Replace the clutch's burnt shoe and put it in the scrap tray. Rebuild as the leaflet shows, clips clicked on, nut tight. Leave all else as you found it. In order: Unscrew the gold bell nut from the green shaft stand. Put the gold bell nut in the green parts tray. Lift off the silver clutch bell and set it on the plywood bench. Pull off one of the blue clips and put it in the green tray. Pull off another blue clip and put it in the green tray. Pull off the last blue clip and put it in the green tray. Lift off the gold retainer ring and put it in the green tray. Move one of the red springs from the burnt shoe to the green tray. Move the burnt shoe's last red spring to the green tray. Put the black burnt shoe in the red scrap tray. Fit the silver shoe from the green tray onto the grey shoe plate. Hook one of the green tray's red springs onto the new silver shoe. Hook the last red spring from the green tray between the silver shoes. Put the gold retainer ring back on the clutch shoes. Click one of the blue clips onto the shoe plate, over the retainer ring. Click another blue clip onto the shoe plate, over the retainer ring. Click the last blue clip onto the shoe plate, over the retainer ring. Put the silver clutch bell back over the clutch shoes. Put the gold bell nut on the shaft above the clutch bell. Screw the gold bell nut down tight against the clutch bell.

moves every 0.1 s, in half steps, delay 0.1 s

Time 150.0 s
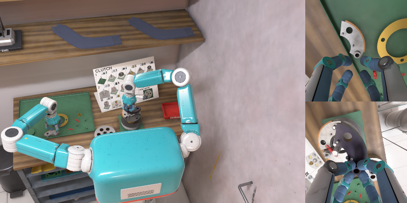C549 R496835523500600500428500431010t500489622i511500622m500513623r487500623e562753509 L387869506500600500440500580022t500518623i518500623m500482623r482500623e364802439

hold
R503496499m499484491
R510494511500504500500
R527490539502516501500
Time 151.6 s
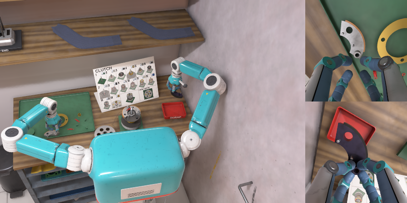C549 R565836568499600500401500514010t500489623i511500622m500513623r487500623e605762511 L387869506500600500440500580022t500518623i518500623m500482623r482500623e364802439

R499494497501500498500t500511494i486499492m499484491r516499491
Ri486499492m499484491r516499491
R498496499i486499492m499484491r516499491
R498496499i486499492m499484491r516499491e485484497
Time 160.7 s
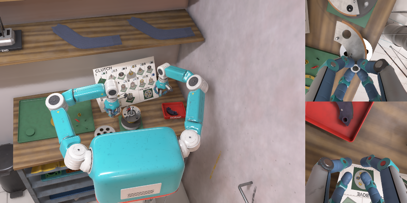C549 R547859578500600500401500513024t500481623i519500623m500519623r481500623e587779523 L475835513500600500596500473010t500512623i513500623m500488623r489500622e408794491

L574496503501558498500t501488493m502517490
L554500501500542500500t501488493m502517490
L528498501501522498500t501488493m502517490
Lt501488493m503517490
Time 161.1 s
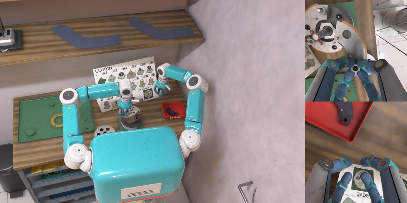C549 R547859578500600500401500514024t500481623i519500623m500519623r481500623e587779523 L492834514499600500575500434010t500512623i513500623m500488623r489500622e423792496

L499496497t501488493i482501489m503517490
L499496497500500500500t501488493m503517490
Lt501488493m503517490
L502498501t501488493m503517490
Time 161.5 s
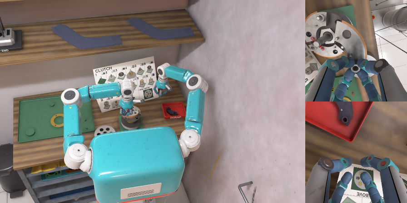C549 R547859578500600500401500513024t500481623i519500623m500519623r481500623e587779523 L493834514500600500573500431010t500512623i513500623m500488623r489500622e424792496

L504506512502500497500t501488493m503517490
L508514524503500492500t501488493m503517490
L510518533503502492500t501488493m503517490r513501493
L511520535503502492500t501488493m503517490r513501493
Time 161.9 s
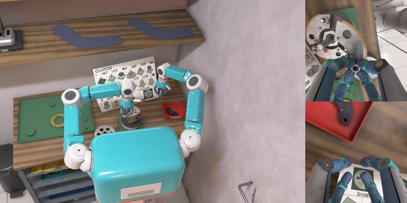C549 R547859578500600500401500514024t500481623i519500623m500519623r481500623e587779523 L494836517503600501572499431010t500512623i513500623m500488623r489500622e424793496

L508524522t501488493i481501489m503517490r513501493
L504526505t501488493m503517490r513501493
L501520498501500498500t501488493m503517490r513501493
L499514497t501488493m503517490r513501493
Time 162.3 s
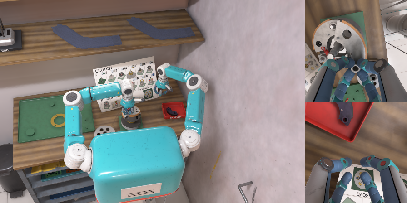C549 R547859578500600500401500514024t500481623i519500623m500519623r481500623e587779523 L495842522506600501572497430010t500512623i513500623m500488623r489500622e425797497

L499510497t501488493i482501489m503517490r513501493
L501508498t501488493m503517490r513501493
L501504498t501488493m503517490r513501493
Lt501488493i481501489m503517490r513501493
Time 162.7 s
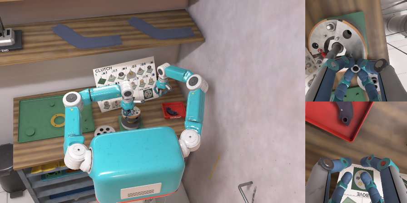C549 R547859578500600500401500514024t500481623i519500623m500519623r481500623e587779523 L495845522506600502572497430010t500512623i513500623m500488623r489500623e424799497

Lt501488493i481501489m503517490r513501493
Lt501488493i481501489m503517490r513501493
Lt501488493i481501489m503517490r513501493
L499506497t501488493i481501489m503517490r513501493
L499514497t501488493i481501489m503517490r513501493
L501518498t501488493i482501489m503517490r513501493
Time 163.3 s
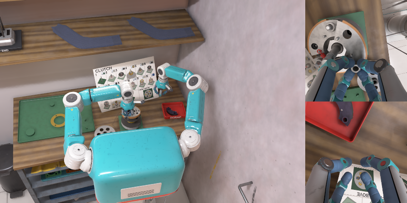C549 R547859578500600500401500514024t500481623i519500623m500519623r481500623e587779523 L495846522506600502572497430010t500512623i512500623m500488623r489500623e424800497

L501516498t501488493i482501489m503517490r513501493
L501514498i481501489m503517491r513501493
L499510497i481501489m503517491r513501493
L499508497t501488494i481501489m503517491r513501493
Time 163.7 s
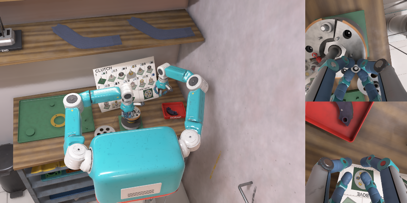C549 R547859578500600500401500514024t500481623i519500623m500519623r481500623e587779523 L495850522506600502572497430010t500512623i512500623m500488623r489500623e424802497

L501508498t501488494i482501490m503517491r514501493
Lt501488494i482501490m503517491r514501493
Lt501488494i482501490m503517491r514501493
Lm503517490r514501492
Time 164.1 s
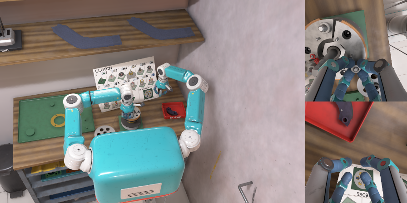C549 R547858578500600500401500514024t500481623i519500623m500519623r481500623e587779523 L495851522507600502572497430010t500511623i512500623m500488623r488500623e424803497

Lm503517490r514501492
L500504500m503517490r514501492
L500496500t501488494i483501490m503517491r514501493
L500486500t501488494i483501490m503517491r514501493
L501484498500496500500t501488493m503517490r514501492
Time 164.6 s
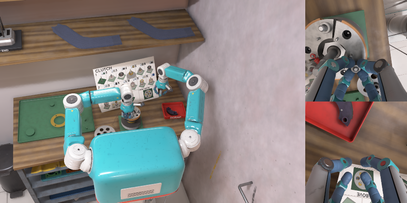C549 R547859578500600500401500513024t500481623i519500623m500519623r481500623e587779523 L495851522507600502572496430010t500512623i512500623m500488623r488500623e424803497

L499490497502494501500t501488493i482501489m503517490r514501492
L499500497i482501489m503517490r514501492
L501508498500498500500t501488493m503517490r514501492
L501512498t501488493m503517490r514501492
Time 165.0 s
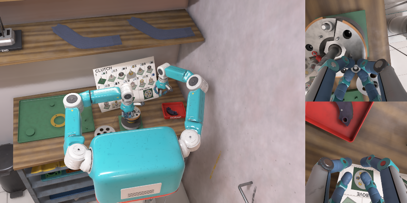C549 R547859578500600500401500513024t500481623i519500623m500519623r481500623e587779523 L495850522506600503574497432010t500512623i512500623m500488623r489500623e424802497

L499510497t501488493m503517490r514501492
Li483501490m503517491r514501493
Li483501490m502517490r514501492
L500506500i483501490m502517490r514501492
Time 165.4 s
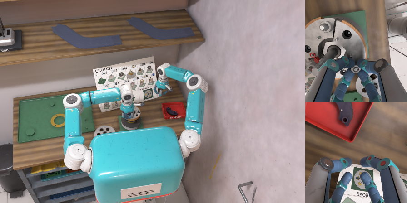C549 R547859578500600500401500514024t500481623i519500623m500519623r481500623e587779523 L495851522507600503574497433010t500511623i512500623m500488623r488500623e424803497

Li483501490m502517490r514501492
L500504500i483501490m502517490r514501492
L500494500i483501490m502517490r514501492
L500486500499502502500i483501490m502517490r515501492
L501484498500508500500i483501490m502517490r514501492
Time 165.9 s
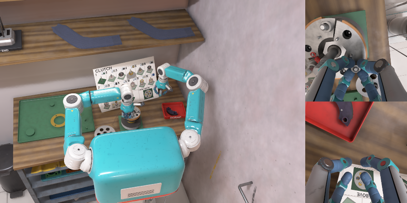C549 R547859578500600500401500513024t500481623i519500623m500519623r481500623e587779523 L495851522506600502574497433010t500511623i512500623m500488623r488500623e424802497

L499490497500512500500i483501490m502517490r514501492
L499502497t501488494i483501490m502517491r514501493
L501508498t501488494i483501490m502517491r514501493
L501510498i483501490m502517491r514501493
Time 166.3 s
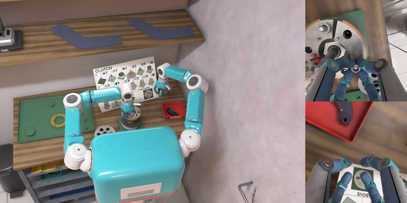C549 R547859578500600500401500513024t500481623i519500623m500519623r481500623e587779523 L495850522506600501570497428010t500512623i512500623m500488623r488500623e424802497

L499510497i483501490m502517490r515501492
Li483501490m502517490r515501492
Li483501490m502517490r514501492
Lt501487493i483501490m502517490r514501492
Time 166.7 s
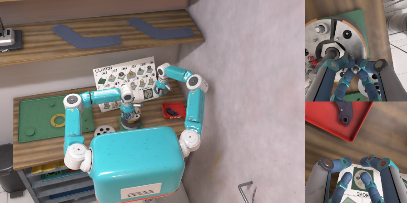C549 R547859578500600500401500514024t500481623i519500623m500519623r481500623e587779523 L495852522506600501570497429010t500512623i512500623m500488623r489500623e424803497

Lt501487493i483501490m502517490r514501492
Lt501487493i483501490m502517490r514501492
L501500498t501488493i483501490m502517490r514501492
L501504498i483501490m502517490r514501492
Li483501490m502517490r514501492
L501500498i483501490m502517490r514501492
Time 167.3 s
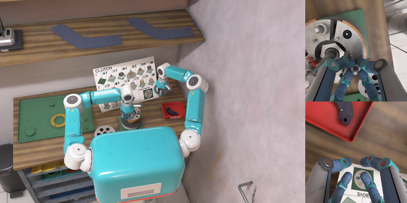C549 R547859578500600500401500514024t500481623i519500623m500519623r481500623e587779523 L495853522506600501570497429010t500512623i512500623m500488623r489500623e424804497

L499500497t501488493i483501490m502517490r514501492
Lt501488493i483501490m502517490r514501492
Lt501488493i483501490m502517490r514501493
Lt501488493i483501490m502517490r514501493
L501500498t500491495i487501493m502513493r510501495
Lt500497498i495500498m501505498r504500498
Lt500501500i501500500m500499500r499500500
Lt500502500i502500500m500498500r498500500
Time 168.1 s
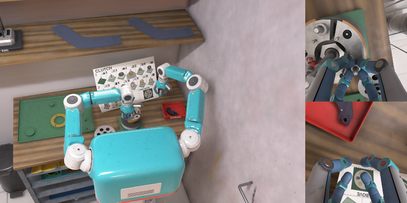C549 R547859578500600500401500514024t500481623i519500623m500519623r481500623e587779523 L495853522506600501570497429012t500512623i513500623m500488623r488500622e424804497

Lt500503500i503500500m500497500r497500500
Lt500504500i504500500m500496500r496500500
hold
Lt500503500i503500500m500496500r496500501
Lr496500501
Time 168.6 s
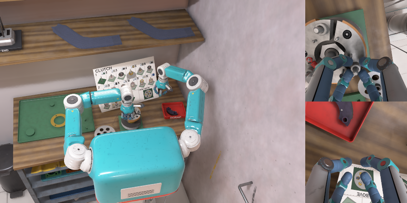C549 R547859578500600500401500513024t500481623i519500623m500519623r481500623e587779523 L495853522506600501570497429018t500516623i517500623m500485623r485500622e424804497

L498498499t500502500i502500500m500496501r498500501
L498496499
L501490498i501500500r501500500
L501480498t500499500i499500500m500497501
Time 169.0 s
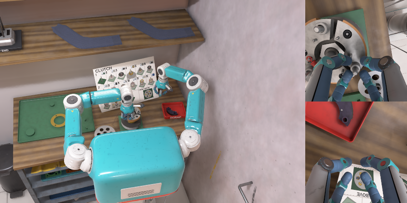C549 R547859578500600500401500513024t500481623i519500623m500519623r481500623e587779523 L495853522506600501570497429022t500518623i519500623m500483623r483500623e424804497

L501470498t500499500m500499500
L501462498m500501500r499500500
L501452498r499500500
L500448500
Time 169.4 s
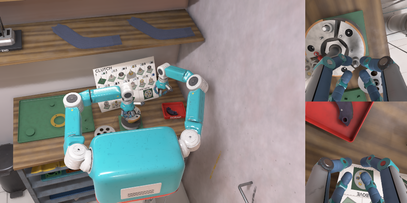C549 R547859578500600500401500513024t500481623i519500623m500519623r481500623e587779523 L495847522506600501570497429023t500517623i518500623m500481623r483500623e424801497

L501456498
L501472498
L501484498
hold
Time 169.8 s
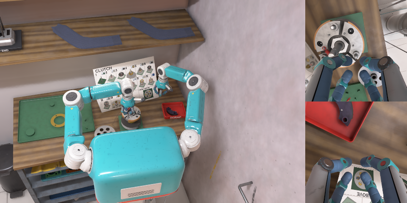C549 R547859578500600500401500514024t500481623i519500623m500519623r481500623e587779523 L495839522506600502570497429022t500517623i518500623m500482623r483500623e425796497

hold
L499498497
Lt500501500i501500500r499500501
Lt500508503i511500503m500492503r489500503
Lt500526506i535500505m500474505r465500505
Lt500542503i564500495m500456502r444500498
Lt500543498i564500486m500453497r434500484
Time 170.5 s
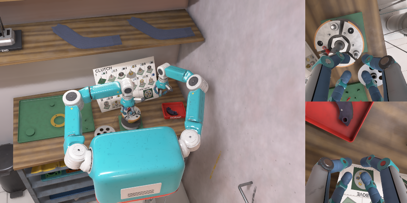C549 R547859578500600500401500514024t500481623i519500623m500519623r481500623e587779523 L495839522506600501570497429038t500526626i528500626m500475626r472500626e425796496

Lt500532495i544500484m500466495
Lt500517495i521500487r473500485
Lr488500491
Lr494500495
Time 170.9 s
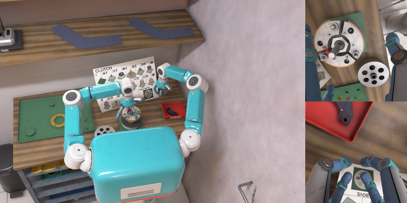C549 R547859578500600500401500513024t500481623i519500623m500519623r481500623e587779523 L495839522506600501570497429126t500570624i590500614m500430624r410500613e425796496

L497496498502500501500t500496500i506500495m500503499
L479490496500496507500t500486500i507500494m500511499
L456484495497490512500m500511499
L429486495496482509500t500490500m500511500
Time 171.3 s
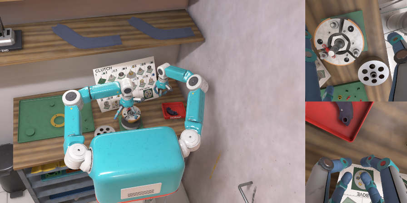C549 R547859578500600500401500513024t500481623i519500623m500519623r481500623e587779523 L493838522504600502571498429121t500567624i593500612m500432624r404500609e424795496

L406494494498476503500t500494500m500512500
L394504491500472500500t500496500m500512500
L391512492500470500500t500495500m500512500
L396526492499468502500t500495500m500512499
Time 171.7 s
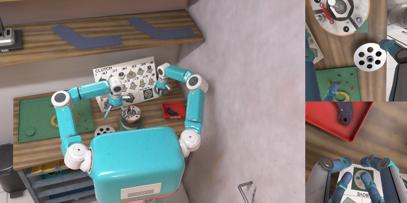C549 R547859578500600500401500513024t500481623i519500623m500519623r481500623e587779523 L474838521500600500582500442095t500556623i594500611m500447623r404500608e409794491

L398540492499468502500t500493500m500512495
L400548493500468500500t500492500m500512492
L400548493500470500500t500492499m500512489
L401546491500470500500t500492497m500505495
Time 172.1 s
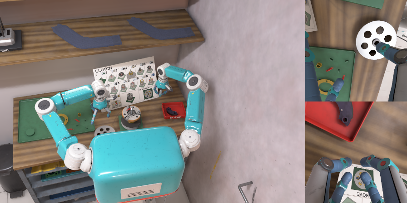C549 R547859578500600500401500513024t500481623i519500623m500519623r481500623e587779523 L452846520500600500593500463073t500548623i594500610m500462619r404500608e391799481

L401546491500468500500t500492495m500504496
L402548494500468500500t500490492m500501498
L402548494500470500500t500491492
L401550491499470502500t500496495
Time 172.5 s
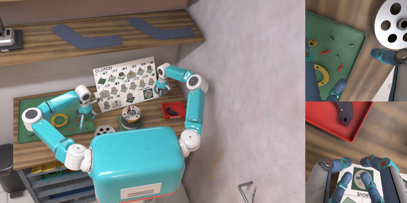C549 R547859578500600500401500513024t500481623i519500623m500519623r481500623e587779523 L430857518500600500599500486055t500537618i594500610m500469612r404500608e378803468

L404552493501470503500t500498497
L422560495502476501500t500499498
L444566495500486500500t500498500m500503499
L467560495500494500500t500498501i499500500m500507498r503500503
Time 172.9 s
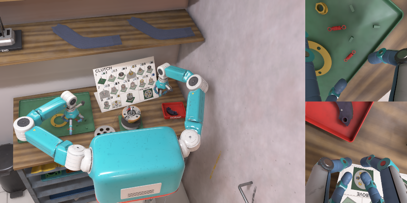C549 R547858578500600500401500514024t500481623i519500623m500519623r481500623e587779523 L410869517500600500600500507050t500532613i595500610m500469611r404500608e371807457

L485544497t500499499i502500498m500499500r499500500
L497522498t500500499m500498501
Li503500497
L501498498t500500499i503500497
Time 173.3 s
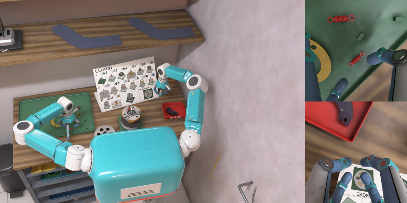C549 R547859578500600500401500514024t500481623i519500623m500519623r481500623e587779523 L405880517500600500600500510046t500531612i593500611m500471611r404500609e371811455

Li503500497
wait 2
L501512498500498500500
L501526498
L501528498
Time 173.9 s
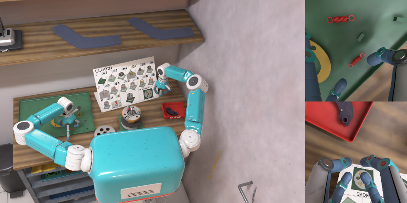C549 R547859578500600500401500514024t500481623i519500623m500519623r481500623e587779523 L405881517500600500599500510047t500530611i593500611m500470611r405500610e371812455

L501522498
L501516498
L501510498
hold
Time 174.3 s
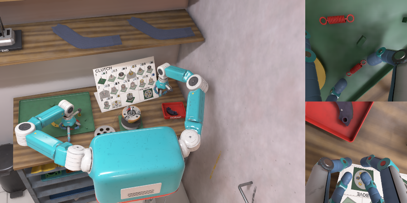C549 R547859578500600500401500514024t500481623i519500623m500519623r481500623e587779523 L406886517500600500599500511047t500530611i593500611m500470611r405500610e372815456

hold
hold
L498498499t500496500i503500497m500505500r499500499
hold
L501500498m500505500
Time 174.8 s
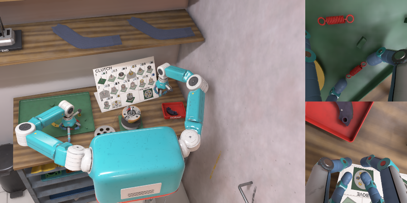C549 R547859578500600500401500514024t500481623i519500623m500519623r481500623e587779523 L406887517500600500599500511046t500530611i593500611m500470611r405500610e372815456

Lt500495500m500505500
Lt500494500m500505500
Lt500499500m500502499
Lt500498499i502500498m500504498r501500500
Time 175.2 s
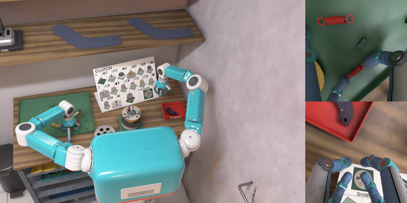C549 R547859578500600500401500514024t500481623i519500623m500519623r481500623e587779523 L406887517500600500599500511037t500525611i593500612m500475612r405500610e372816456

Li501500500m500504497r502500501
Li499500500r502500502
Li499500500m500503499
Li498500502r499500500
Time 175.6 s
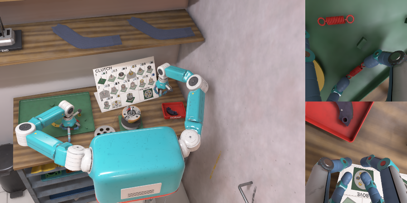C549 R547859578500600500401500514024t500481623i519500623m500519623r481500623e587779523 L406888517500600500599500511036t500525611i592500612m500475611r409500613e372816456

Li496500503
hold
Li498500502r502500501
L499496497i497500502r503500502
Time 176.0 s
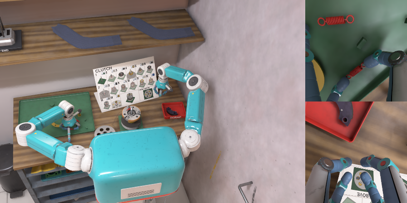C549 R547859578500600500401500513024t500481623i519500623m500519623r481500623e587779523 L406888517500600500599500511036t500525611i589500614m500475611r409500613e372816456

L499494497
L498490499i499500500r503500502
L500484500i499500501
L501480498i499500500
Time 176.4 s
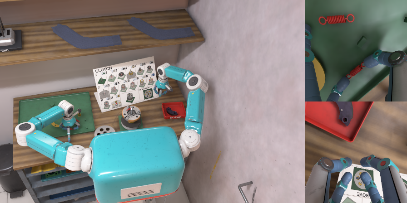C549 R547859578500600500401500513024t500481623i519500623m500519623r481500623e587779523 L405887517500600500599500511036t500525611i587500615m500475611r413500615e372815455

L501476498i499500501
L501474498i499500500
L501472498
L500478500
